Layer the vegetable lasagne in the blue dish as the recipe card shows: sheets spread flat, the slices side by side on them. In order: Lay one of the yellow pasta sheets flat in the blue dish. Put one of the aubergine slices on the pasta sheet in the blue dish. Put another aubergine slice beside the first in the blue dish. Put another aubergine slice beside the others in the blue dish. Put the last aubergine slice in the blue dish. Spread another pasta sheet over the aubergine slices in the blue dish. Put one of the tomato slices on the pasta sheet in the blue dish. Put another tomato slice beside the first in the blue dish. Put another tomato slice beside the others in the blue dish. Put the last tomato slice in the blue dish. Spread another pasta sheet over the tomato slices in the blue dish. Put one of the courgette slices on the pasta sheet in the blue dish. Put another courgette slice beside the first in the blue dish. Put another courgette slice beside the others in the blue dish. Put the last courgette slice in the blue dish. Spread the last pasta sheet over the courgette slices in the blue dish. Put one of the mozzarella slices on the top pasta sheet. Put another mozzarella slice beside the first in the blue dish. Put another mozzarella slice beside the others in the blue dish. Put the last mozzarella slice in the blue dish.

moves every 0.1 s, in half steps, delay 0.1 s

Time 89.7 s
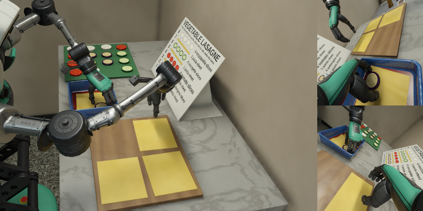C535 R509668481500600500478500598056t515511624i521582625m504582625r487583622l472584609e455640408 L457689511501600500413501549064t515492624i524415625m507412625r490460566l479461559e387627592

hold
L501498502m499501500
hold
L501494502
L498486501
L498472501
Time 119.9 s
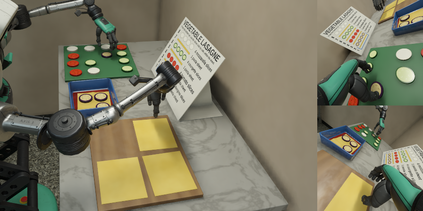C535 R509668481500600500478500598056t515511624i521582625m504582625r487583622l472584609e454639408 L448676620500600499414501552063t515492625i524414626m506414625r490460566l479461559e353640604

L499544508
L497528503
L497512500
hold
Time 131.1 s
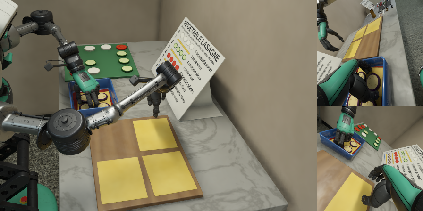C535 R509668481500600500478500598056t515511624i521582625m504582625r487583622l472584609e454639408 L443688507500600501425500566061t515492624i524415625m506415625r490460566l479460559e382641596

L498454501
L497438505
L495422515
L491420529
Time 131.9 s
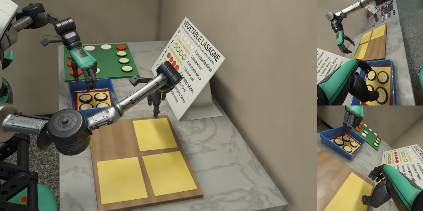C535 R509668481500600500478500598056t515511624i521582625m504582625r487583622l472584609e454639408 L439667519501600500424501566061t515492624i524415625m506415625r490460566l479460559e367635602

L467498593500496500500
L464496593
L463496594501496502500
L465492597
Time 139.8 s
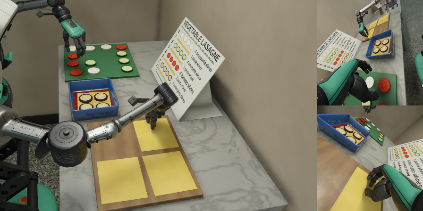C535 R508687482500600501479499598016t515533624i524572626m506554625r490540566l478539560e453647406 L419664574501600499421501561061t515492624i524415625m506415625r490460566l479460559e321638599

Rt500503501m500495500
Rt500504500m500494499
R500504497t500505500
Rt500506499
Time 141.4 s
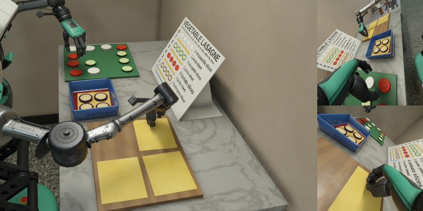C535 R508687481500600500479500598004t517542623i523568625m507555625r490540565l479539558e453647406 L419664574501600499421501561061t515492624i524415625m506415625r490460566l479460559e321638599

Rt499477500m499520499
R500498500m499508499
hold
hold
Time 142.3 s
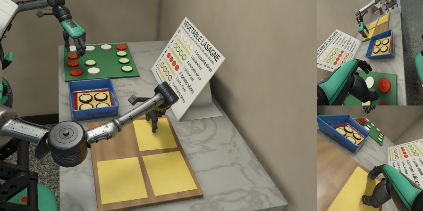C535 R509686480500600501480499598056t515511624i524582625m506582625r490540566l479539560e453647405 L419664574501600499421501561061t515492624i524415625m506415625r490460566l479460559e321638599

hold
hold
hold
R500500500
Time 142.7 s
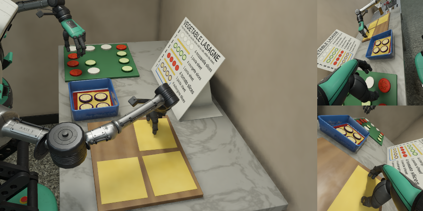C535 R509686480500600501480499598062t515509624i524585625m506585625r490540566l479539560e453647404 L419664574501600499421501561061t515492624i524415625m506415625r490460566l479460559e321638599

R500504500
R500506500
R500506500
R502504499
R502506499
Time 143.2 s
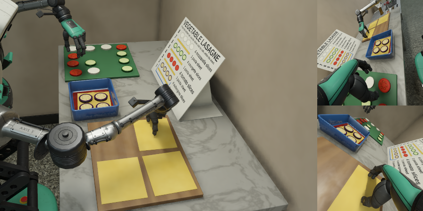C535 R509687480500600501480499598062t515509624i524585625m506585625r490540566l479539560e453648405 L419664574501600499421501561061t515492624i524415625m506415625r490460566l479460559e321638599

R499506498
R500500500
hold
hold
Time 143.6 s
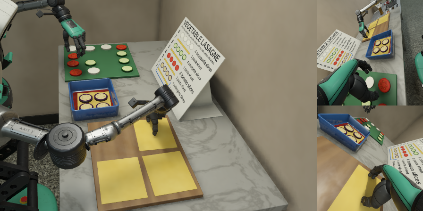C535 R509687479500600501480499598062t515508624i524585625m506585625r490540566l479539560e453648405 L419664574501600499421501561061t515492624i524415625m506415625r490460566l479460559e321638599

hold
R499500498
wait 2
Rt500500501
R500504500
R500506500
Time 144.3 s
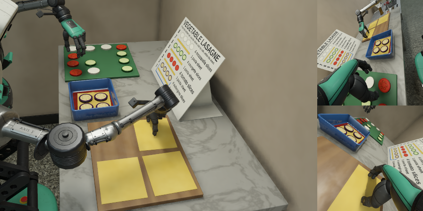C535 R509687479500600501480499598062t515509625i524585625m506585625r490540566l479539560e453648404 L419664574501600499421501561061t515492624i524415625m506415625r490460566l479460559e321638599

Rt500499500
hold
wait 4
R502508499498500501500
hold
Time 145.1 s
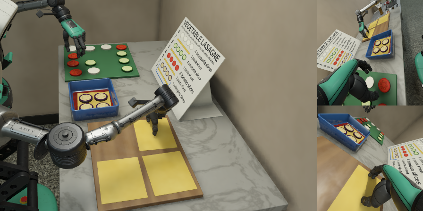C535 R509687480501600501480499598062t515508625i524585625m506585625r490540566l479539560e453648405 L419664574501600499421501561061t515492624i524415625m506415625r490460566l479460559e321638599

hold
hold
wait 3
R499506498497500500500t500500499
hold
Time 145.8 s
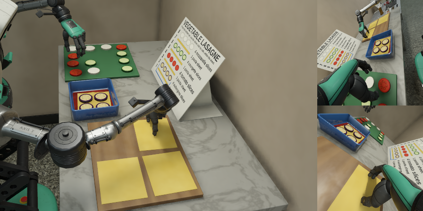C535 R509687480500600500480500598062t515508625i524585625m506585625r490540566l479539560e453648405 L419664574501600499421501561061t515492624i524415625m506415625r490460566l479460559e321638599

R500508500m500500501
hold
hold
R500508497
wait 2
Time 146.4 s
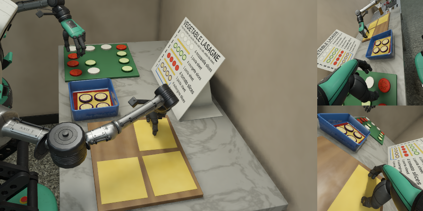C535 R509687480501600500480500598062t515508624i524585625m506585625r490540566l479539560e453648405 L419664574501600499421501561061t515492624i524415625m506415625r490460566l479460559e321638599

Rt500502501i500499500
Rt500508500i500493500m500494500
Rt500511500i500489500m500488500
Rt500508500i500497500m500496500
Rt501518498i499492500m500490499r500500497l500500498
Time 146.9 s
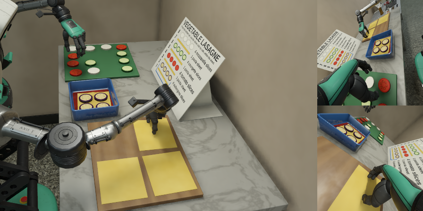C535 R509687480501600500479500598049t515516624i524578625m506581625r490540566l479539560e453648405 L419664574501600499421501561061t515492624i524415625m506415625r490460566l479460559e321638599

Rt502527494i499486498m500486497
Rt502526493i499484498m500485497r500500497l501500497
Rt502517495i499484497m500489498r500500497l501501497
Rt498480505i500505501m500506503r500500502l500500502
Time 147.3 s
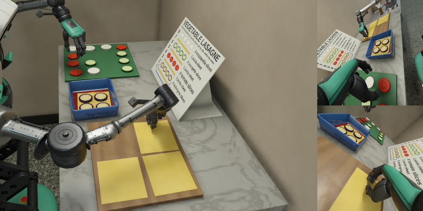C535 R509687480500600500479500598009t517542618i523567624m506566622r490540563l479539557e453648405 L419664574501600499421501561061t515492624i524415625m506415625r490460566l479460559e321638599

R500500500500500500500i501510502m500509503r500500502
Ri501512502l500500503
Rt500491501i501510501m500505501r500500502
Rt500495501i501507501
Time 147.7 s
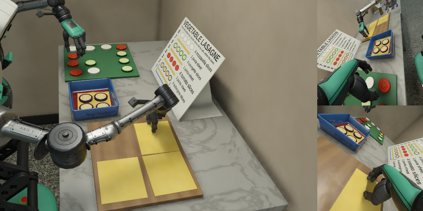C535 R509687480500600500480500598035t515523624i524573625m506573625r490540564l479539559e453648405 L419664574501600499421501561061t515492624i524415625m506415625r490460566l479460559e321638599

R500502500t500495501
hold
Rt500495500
R500504500m500499500
R500506500i500502500
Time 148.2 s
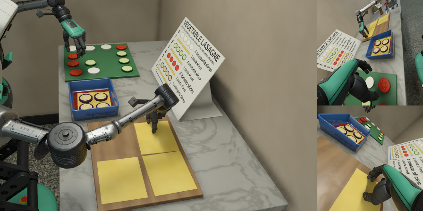C535 R509687480500600500480500598040t515520625i524576626m506574625r490540566l479539559e453648405 L419664574501600499421501561061t515492624i524415625m506415625r490460566l479460559e321638599

R500508500
R500510500500500500500
Rt501500500i500501500
hold
Rt501501500
Ri500501501
Rt501502500i500500501
hold
Rt501503500
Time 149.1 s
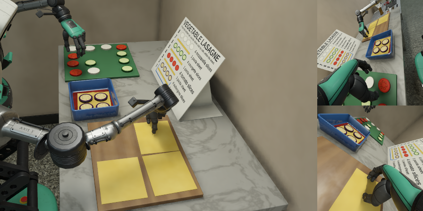C535 R509687480500600501479499598041t515518624i524575626m506573625r490540566l479539559e453648405 L419664574501600499421501561061t515492624i524415625m506415625r490460566l479460559e321638599

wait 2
R502512499500500500500i500500499
Rt500503500
Ri499499500
R500510500i500499500
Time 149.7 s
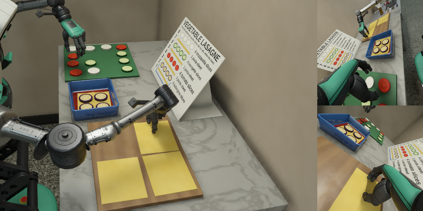C535 R509687480501600501480499598039t515520624i524575625m506573625r490540566l479539559e453648405 L419664574501600499421501561061t515492624i524415625m506415625r490460566l479460559e321638599

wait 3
Rm500501500
hold
hold
Rt500505500i500497500m500497500
Ri500495500m500495500
hold
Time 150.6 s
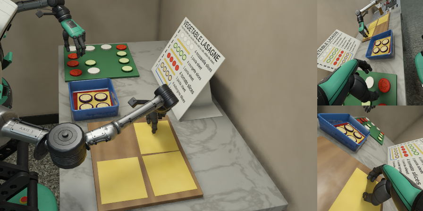C535 R509687480501600501480500598038t515520625i524573625m506573625r490540566l479539559e453648405 L419664574501600499421501561061t515492624i524415625m506415625r490460566l479460559e321638599

Rt500501500i500495500m500495500
Ri500495500m500495500
Ri500494500m500495500
Ri500494500m500495500
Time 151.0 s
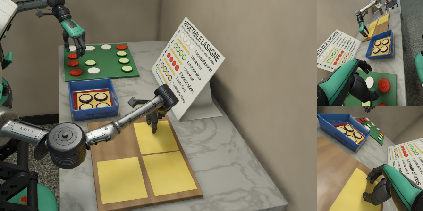C535 R509687480501600501480499598033t515519625i524569626m506566625r490540566l479539559e453648405 L419664574501600499421501561061t515492624i524415625m506415625r490460566l479460559e321638599

Ri500493499m500495500
R500512497498500501500i499498499m500495500
Rm500495500
Rm500495500
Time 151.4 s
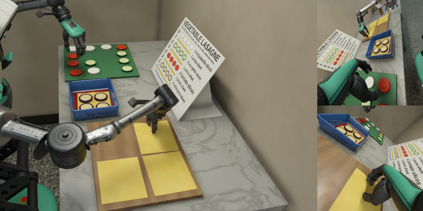C535 R509687480500600501480499598028t515519625i524566625m506560625r490540566l479539559e453648405 L419664574501600499421501561061t515492624i524415625m506415625r490460566l479460559e321638599

Rm500495500
Rm500495500
Rm500495500
R502512499m500495500
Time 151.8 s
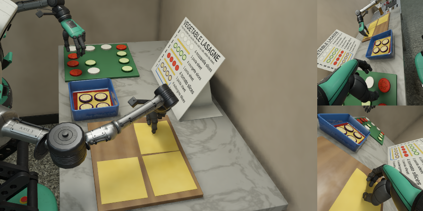C535 R509687480501600500480500598026t515519625i523566625m506555626r490540566l479539559e453648405 L419664574501600499421501561061t515492624i524415625m506415625r490460566l479460559e321638599

Ri500501500m500494500
Rt500508499i500499500m500498499
Rt501515497i500496499m499496497r500501498l500500499
R502510499t501521496i499492498m499495496r500500497l500500497
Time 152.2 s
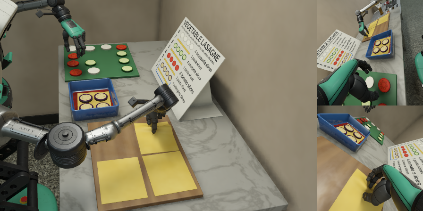C535 R509687480501600500480500598023t515520625i523566625m506550625r490540566l479539559e453648405 L419664574501600499421501561061t515492624i524415625m506415625r490460566l479460559e321638599

Rt502521495i499492498m499494497
Rt501513497i499493499r500500497l501500497
Ri500494499m500495499r500500497
Rt500508498m500494498l501501498
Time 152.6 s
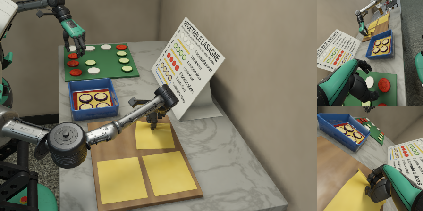C535 R509687480500600501479499598002t517536622i523560624m505548623r491540562l479539556e453648405 L419664574501600499421501561061t515492624i524415625m506415625r490460566l479460559e321638599

R502508496i500495499m500493498r499500497l500500498
Rt500509497i499496499m499492497l500500498
R500510497t500510497i499496500r500501497l500500498
Rm499492497r500501498l500501498
